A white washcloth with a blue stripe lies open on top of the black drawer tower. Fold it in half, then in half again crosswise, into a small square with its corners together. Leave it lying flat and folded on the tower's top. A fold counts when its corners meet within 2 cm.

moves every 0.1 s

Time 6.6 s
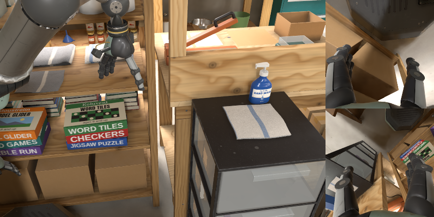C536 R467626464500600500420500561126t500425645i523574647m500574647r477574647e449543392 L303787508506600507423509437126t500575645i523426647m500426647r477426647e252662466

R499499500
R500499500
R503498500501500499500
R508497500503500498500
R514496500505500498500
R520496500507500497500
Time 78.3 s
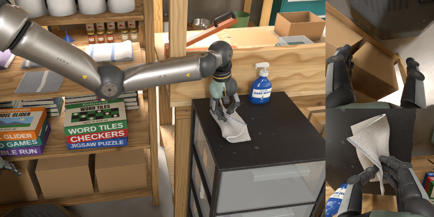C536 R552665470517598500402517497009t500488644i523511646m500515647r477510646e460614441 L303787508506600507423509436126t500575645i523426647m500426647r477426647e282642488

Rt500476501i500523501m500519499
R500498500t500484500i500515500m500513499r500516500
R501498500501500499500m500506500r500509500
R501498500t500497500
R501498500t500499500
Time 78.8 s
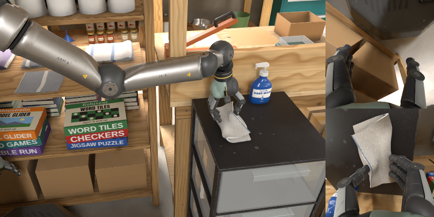C536 R554664470518598501402518497045t500468645i523530647m500531647r477529646e460614441 L303787508506600507423509437126t500575645i523426647m500426647r477426647e282642488

R501498500
R501497500500500499500m500499500
R502497500
R502497500500500499500
R502497500
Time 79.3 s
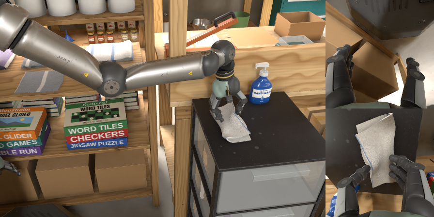C536 R555664470519598501402519497044t500468645i523530647m500530647r477529646e461612440 L303787508506600507423509436126t500575645i523426647m500426647r477426647e282642488

R503498500500501499500
R503497500500501498500
R503497499
R504497500500500498500
R505497500
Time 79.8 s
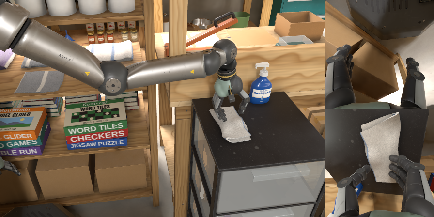C536 R558663470521598501402521498044t500468645i523530647m500530647r477530646e462611440 L303787508506600507423509436126t500575645i523426647m500426647r477426647e282642488

R505497501500499498500
R505496501500499497500
R506495500500500497500
R507494500500499496500
R508493500500497495500
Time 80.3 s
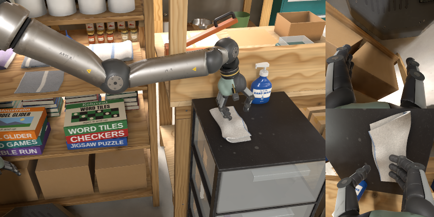C536 R562661470527596501404527496044t500468645i523530647m500530647r477530646e464609439 L303787508506600507423509437126t500575645i523426647m500426647r477426647e282642488

R508494500501493493500
R507493499501489491500
R503494498501486491500
R499496496502484493500
R498497495502482495500
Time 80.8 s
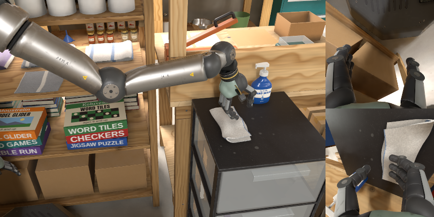C536 R565659470538592511412540474044t500468645i523530647m500530647r477530646e462613434 L303787508506600507423509436126t500575645i523426647m500426647r477426647e282642488

R498497494502482495500e495506492
R497497494503482495500e497504491
R496499495503482495500e500500485
R496499494503483494500e502498481
R494502493504483494500e501498478
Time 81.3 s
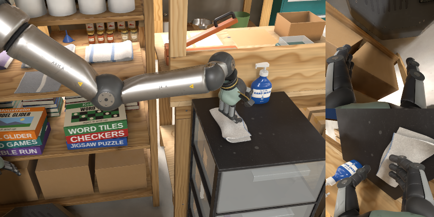C536 R564659467541587529429550450044t500468645i523530647m500530647r477530646e461614427 L303787508506600507423509437126t500575645i523426647m500426647r477426647e282642488

R493504493505483494500e500498477
R492506494506484495500e500496476
R494504496504490497500e501496484
hold
hold
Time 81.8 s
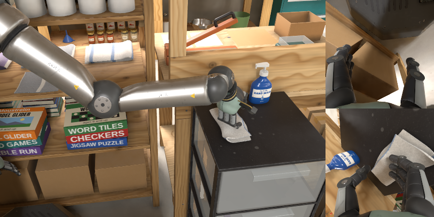C536 R562661465540582541443557441044t500468645i523530647m500530647r477530646e461613417 L303787508506600507423509436126t500575645i523426647m500426647r477426647e282642488

hold
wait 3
R499498499
hold
hold
R499499500
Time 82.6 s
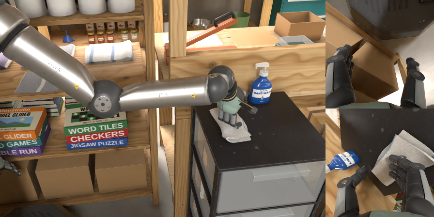C536 R562661465540582541443557441044t500468645i523530647m500530647r477530646e461613417 L303787508506600507423509437126t500575645i523426647m500426647r477426647e282642488

R499500500
R499504499
R498509499
R498512500
R498511500500502500500
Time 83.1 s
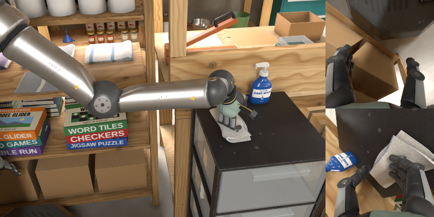C536 R562665465540582541443557441044t500468645i523530647m500530647r477530646e460614417 L303787508506600507423509436126t500575645i523426647m500426647r477426647e282642488

R496507499500508500500
R494503498500515499500
R492502498500519499500m500501500
R492501497500519499500m500502500
R492501497500519500500i500503501r500502501
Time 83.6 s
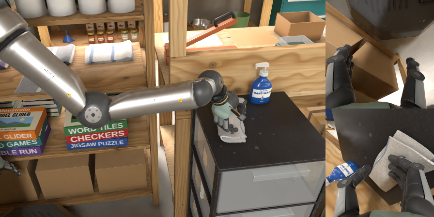C536 R560667463550581530430558458042t500468645i523528646m500528646r477528646e452622416 L303787508506600507423509436126t500575645i523426647m500426647r477426647e282642488

R492502497500520500500m500503501
R492502498500520499500i500504501m500504501r500503501
R491502497500520499500
R491501497500520499500i500505501
R491502497500520499500m500505501
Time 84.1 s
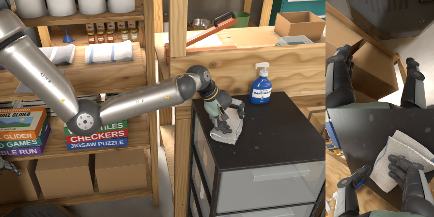C536 R557667461557581513421559483042t500468645i523528646m500528646r477529647e446627415 L303787508506600507423509437126t500575645i523426647m500426647r477426647e282642488

R490502497500520499500i500505501r500504500
R490502496500520499500i500506501m500505500
R490502496500519500500
R490502496499519500500m500505501
R490502497499520499500i500506501m500505501
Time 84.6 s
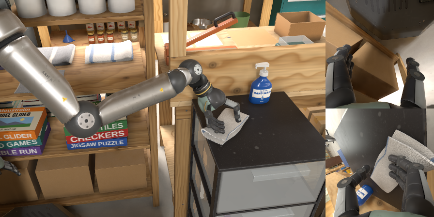C536 R553667460559580492420559512043t500468645i523529647m500529646r477530646e446626414 L303787508506600507423509436126t500575645i523426647m500426647r477426647e282642488

R490502497499520499500m500505501r500503501
R490502496499520499500i500507501m500505501
R490502496499520500500
R490501496499520500500m500506501
R490502496499520499500
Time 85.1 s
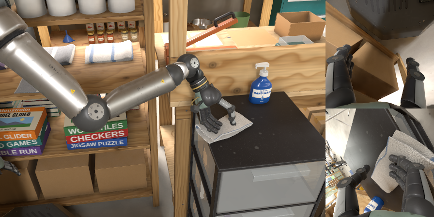C536 R548666458552580469432560541044t500468645i523530647m500530647r477530647e451623416 L303787508506600507423509436126t500575645i523426647m500426647r477426647e282642488

R489502496499520499500
R488502496499520500500i500506500
R489502497499520500500
R490501497499519500500m500505500
R493501498499512500500
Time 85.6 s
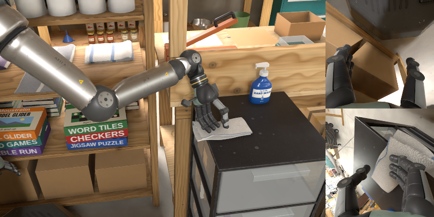C536 R543666456538579452451561562045t500468645i523531646m500531647r477531647e456619422 L303787508506600507423509436126t500575645i523426647m500426647r477426647e282642488

Rr500502501
Ri500505501m500504501
R498501499500500500500r500501501
Rr500501500
R498502499i500504501m500503501
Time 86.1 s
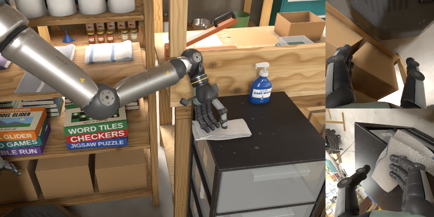C536 R543666456537579451453561564045t500468645i523531646m500531647r477531647e456619422 L303787508506600507423509436126t500575645i523426647m500426647r477426647e282642488

R497500499499499500500
R496492500499492500500r500501500
R494483501499485501500i500503501
R493483501499481500500m500501500r500499500
R493489501500481499500i500497500m500498500r500499500
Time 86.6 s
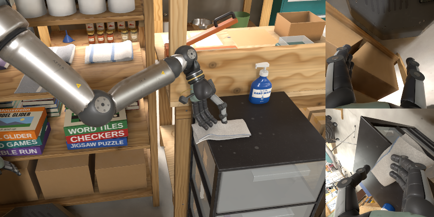C536 R541662456545579458442562553048t500468645i523534647m500533647r477531647e453621416 L303787508506600507423509436126t500575645i523426647m500426647r477426647e282642488

R492495501500481499500i500496499m500497499
R492496502499481499500
R491496502499481499500
R491496502499481499500i500499500m500499500
R490497502499481498500
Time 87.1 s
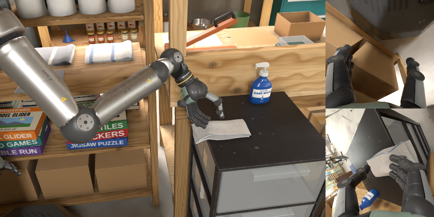C536 R538660457557578474429563532045t500468645i523531647m500531647r477530647e444626406 L303787508506600507423509436126t500575645i523426647m500426647r477426647e282642488

R489498501499481498500
R488498501499481497500
R486497501500481497500
R482497501500482495500e471508481
R479499500500483492500e475498469
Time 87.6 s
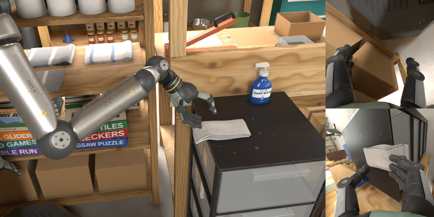C536 R531659459568574497426568502044t500468645i523530647m500530647r477530647e430631397 L303787508506600507423509437126t500575645i523426647m500426647r477426647e282642488

R478502499500489489500e496474449
R478506499501494487500e522449442
R479510500501496486500e540439456
R482512500501497486500e544449482
R485512497501499487500e530476503
